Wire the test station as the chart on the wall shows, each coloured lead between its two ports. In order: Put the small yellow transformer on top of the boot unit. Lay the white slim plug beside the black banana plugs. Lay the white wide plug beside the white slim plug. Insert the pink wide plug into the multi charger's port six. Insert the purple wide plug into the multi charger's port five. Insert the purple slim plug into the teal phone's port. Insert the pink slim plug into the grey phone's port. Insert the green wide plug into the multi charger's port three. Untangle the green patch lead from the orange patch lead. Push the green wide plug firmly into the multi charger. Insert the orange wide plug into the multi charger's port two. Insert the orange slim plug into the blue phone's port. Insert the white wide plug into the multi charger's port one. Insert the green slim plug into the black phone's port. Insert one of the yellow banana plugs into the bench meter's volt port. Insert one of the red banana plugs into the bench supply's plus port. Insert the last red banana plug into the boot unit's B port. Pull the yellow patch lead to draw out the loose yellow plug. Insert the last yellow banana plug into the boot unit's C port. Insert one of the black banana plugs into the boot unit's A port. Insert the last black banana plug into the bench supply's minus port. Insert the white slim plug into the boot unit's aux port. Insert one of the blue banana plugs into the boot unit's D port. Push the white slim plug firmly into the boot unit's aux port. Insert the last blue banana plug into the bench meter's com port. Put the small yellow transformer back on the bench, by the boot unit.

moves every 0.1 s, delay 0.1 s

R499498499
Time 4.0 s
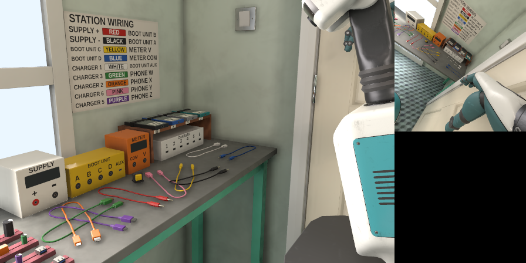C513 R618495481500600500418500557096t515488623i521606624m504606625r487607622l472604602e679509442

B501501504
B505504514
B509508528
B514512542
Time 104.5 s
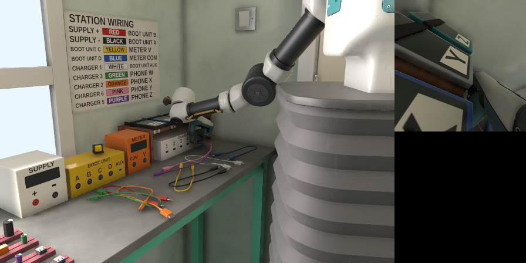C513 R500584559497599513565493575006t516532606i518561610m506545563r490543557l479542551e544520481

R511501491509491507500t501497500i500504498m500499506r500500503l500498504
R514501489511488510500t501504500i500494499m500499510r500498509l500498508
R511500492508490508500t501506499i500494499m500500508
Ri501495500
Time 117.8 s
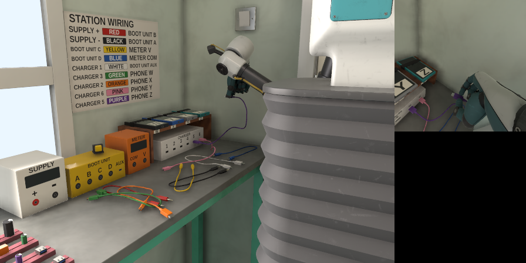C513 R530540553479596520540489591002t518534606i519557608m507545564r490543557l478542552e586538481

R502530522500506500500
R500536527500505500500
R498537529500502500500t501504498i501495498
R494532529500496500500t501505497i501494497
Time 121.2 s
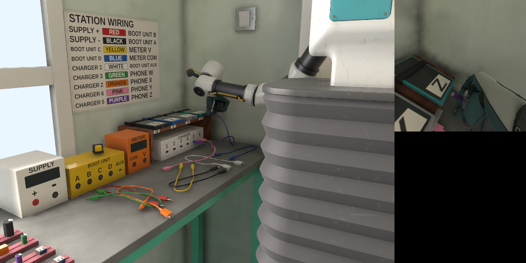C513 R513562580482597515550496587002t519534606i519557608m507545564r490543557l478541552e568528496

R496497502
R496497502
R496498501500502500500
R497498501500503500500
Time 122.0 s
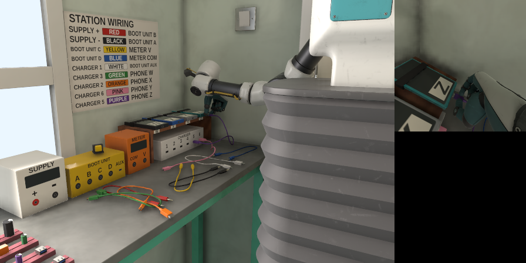C513 R512562582483597515553496585002t518534606i518557609m507545564r490543557l478541552e564526497

Rt501508496i501492496
Rt501511494i502489494
R497498501500502501500t502518490i504483489m500500501l501499501
R495498502500504501500t503522486i505479485
R493498503500504500500i505479484m499500500
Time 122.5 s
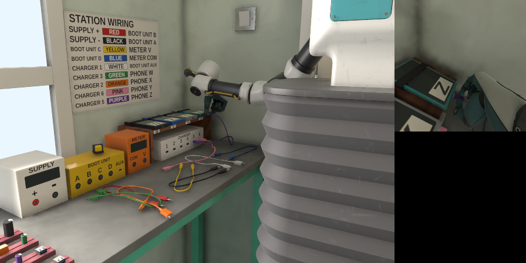C513 R511562582482597515554497584002t517534606i518557609m507545563r490543556l478541551e564526497

R492497503500504500500t504523485i505478484m500500499l500501499
R490497504500503500500
R490498504500503500500
R492498503
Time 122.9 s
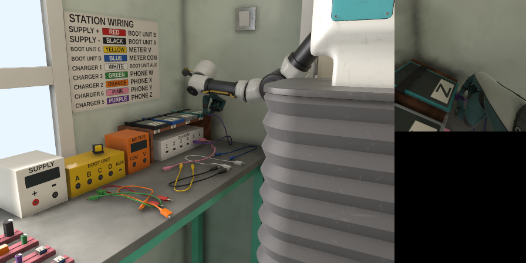C513 R510562583484597516559497581001t515535606i518558609m507545563r490543556l478542551e560523498

hold
hold
R497499501t506517490i504482488
R499499499t502506497i501493496
R500499498t500499500i500501500
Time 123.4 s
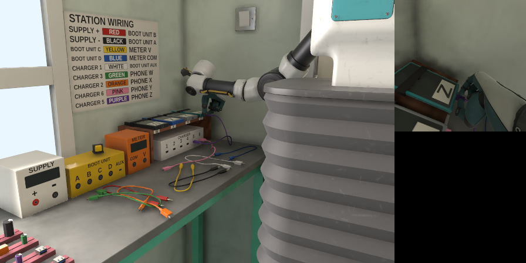C513 R509562583484597516560497580001t514535606i518558609m507545563r490543556l478542551e559522498

R503500496501500500500t500496501i500503500
R510502491505498500500t500494501i500505500
R517505485508496500500t500496500
R515503487507496500500t501500499i500504499m500499503r500499502l500499501
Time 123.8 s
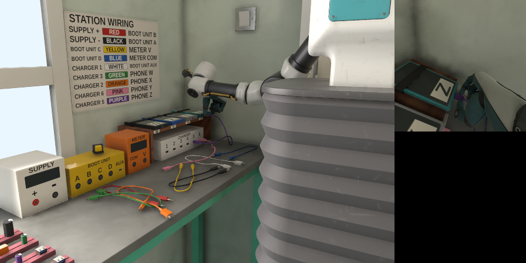C513 R511563582484597520558494581008t514531607i518561609m507545563r490543556l478542551e562525497

R508500493504498500500t502501500i500501499m500499506r500499504l501497503
Rt502501500l500499504
Rt502504500i500494499m499500509r500499508l501498508
hold
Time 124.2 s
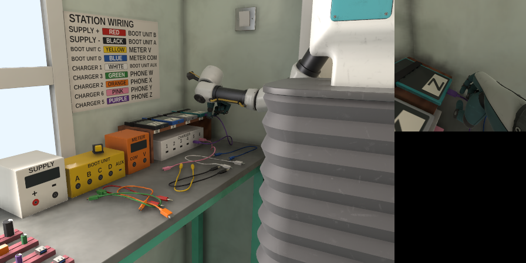C513 R515563579483596524556490582008t516531606i518563608m507544569r490541560l478540554e568529493

R499498499t501504500i500494499
Ri501495500l500500501
Ri501495500
Rt500502500i500495500
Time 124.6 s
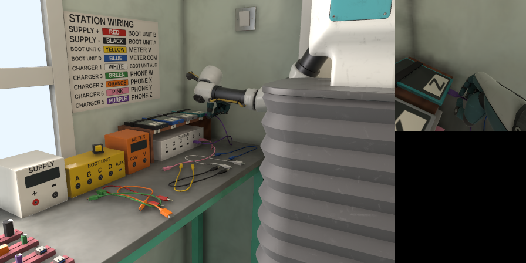C513 R514563580483596524556490582000t517536606i519556608m506543574r490541566l479539560e568529493

Rt500502500i500496499
Rt500501500i500500499
Rt501507496i502492495m500500498r500500499l500501499
Rt502516490i503484489m500500497r500500497l501500497
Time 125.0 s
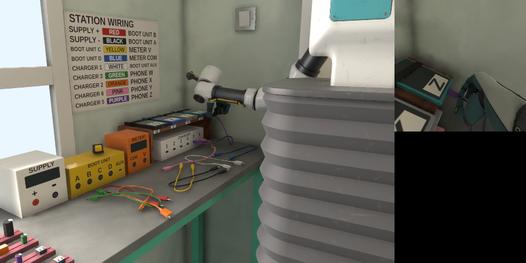C513 R514563580483596524556490582000t517537606i519554608m506543574r490541566l479539560e568529493

Rt503521485i504479484m500500497l501500497
Rm500500497r500500497l501500497
R499498499t504520487i504481486m500500497r500500497l500500497
R497498500500501500500t503518489i503483488m500500497
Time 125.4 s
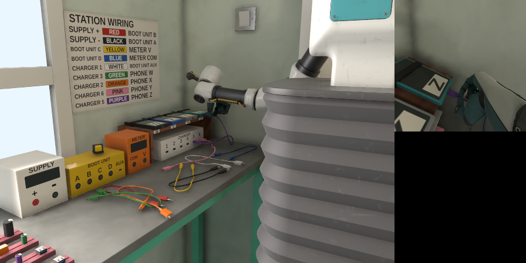C513 R514563580483596524556490582000t517538605i520552607m506544570r490541562l479539556e568529493

R496497502500502500500t503515491i503485490m500500497r500500497l500500498
R494496503500502500500t502512493i502487492m500500497l500501498
R492496503500502500500t502510495i502489494m500500497r499501498
R491496503500502500500t502511494i502489493m500501499
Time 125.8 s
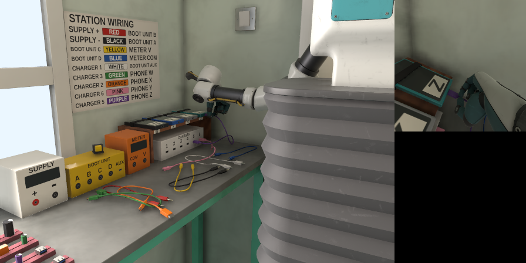C513 R514563580484596524558490581000t517538606i520552608m506544567r490541559l479540553e566528494

R490496504501502501500t502512493i502488492l500501500
R490497504t503513493
Ri503486491
Rt504514492
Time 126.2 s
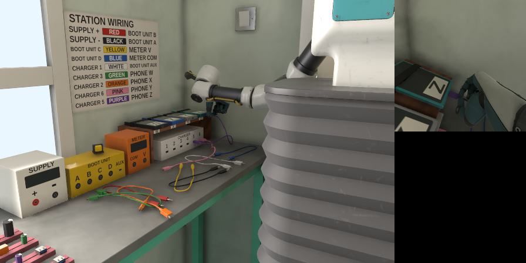C513 R514563580484596525561489579000t515538606i519552608m506544566r490541558l478541553e564527494

hold
Ri503485490
R492497502
R495497500t504509495i502492494m500500502r500500502l501500502
R498497498t503499500i500503498m500501504r501498503l500500503
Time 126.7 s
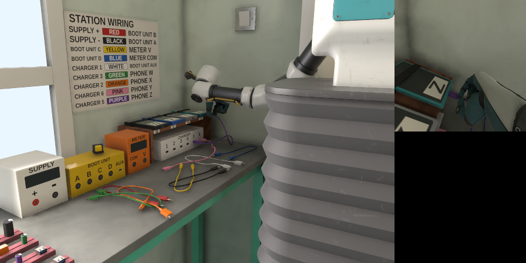C513 R514563580484595525560490579000t515538606i519552608m506544566r490541559l478541553e564527494

R499497497t503493501i499510500m500499507r500499506l500499504
R500496498t503491502i499510500l500500503
R501491497t501491502i498509501m500499504l500500502
R505486494t500494500i499506500r500500502l500500502
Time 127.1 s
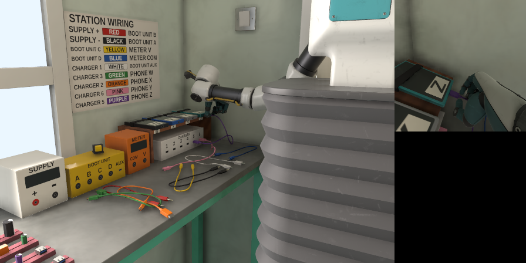C513 R513562580483595525560490579007t518532607i518562607m506543573r490540564l478540557e565528493

R510483485500497499500t500498499i500503500
R511487475500492499500
R505499464500482500500i500499500l501499500
R496510459500473500500l501499500
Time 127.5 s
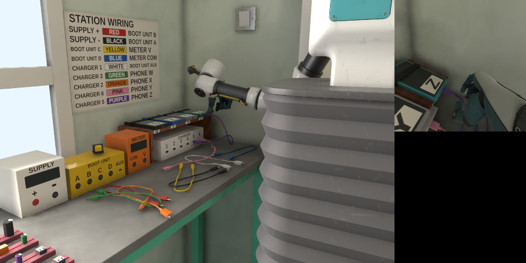C513 R516558574482596524554489583012t518528606i518566608m506543574r490540566l478540559e570531491

R491518460500467500500
R490519464500466500500l500500501
R490519469500466500500
R489519470500465500500
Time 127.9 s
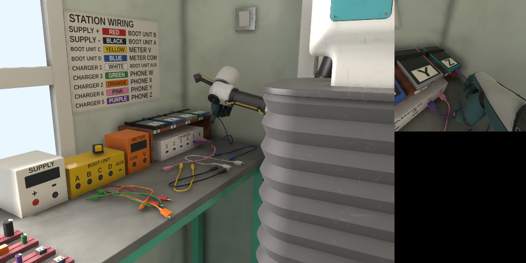C513 R513564559475596514515489598011t518528606i518565608m506543574r490540566l479539559e583538480

R488519469500465501500
R487519467500466501500
R487519467500469501500
R487518470499473500500
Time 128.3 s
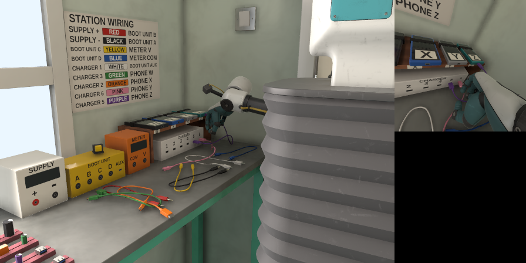C513 R509572546471596502470489595011t518529606i518565608m506543574r490540566l479539560e594540474

R489515475499480500500
R492510482500488500500
R496505490500494500500
hold
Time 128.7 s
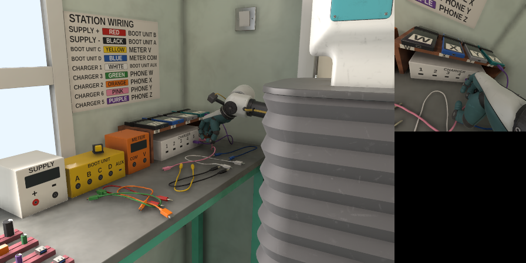C513 R506578537472596495449489585011t518529606i518565608m506543574r490540566l479539560e596541471

hold
hold
hold
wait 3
B500501502
